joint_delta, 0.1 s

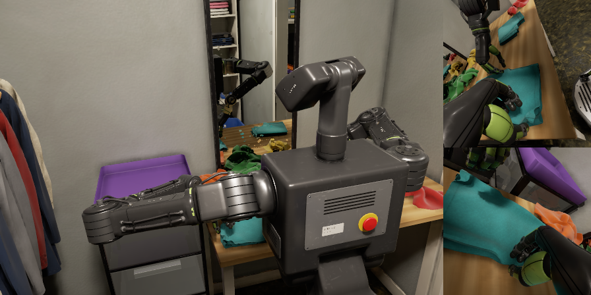R joints 94 27 -122 106 59 -27 39, 440 -3 832, 0 0 -100, 50 87 0, 10, tips 15 35 124, 22 60 126, 3 61 126, -12 58 121, -28 61 109. L joints 52 77 -70 131 84 -47 -19, 327 198 877, 0 0 -100, -37 93 0, 30, tips 15 -24 125, 21 -69 125, 4 -70 125, -13 -69 122, -28 -72 109. Torso joints 409. Base. Camera -602 375 1580, 90 -18 -40, -22 -97 -6

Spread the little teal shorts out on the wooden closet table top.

R512524533554471436567508t500495500i499504499m500503499r500505500l500505500 L500501500501499500501501t500500500i500500500m500500500r500501500l500500500 B500500500
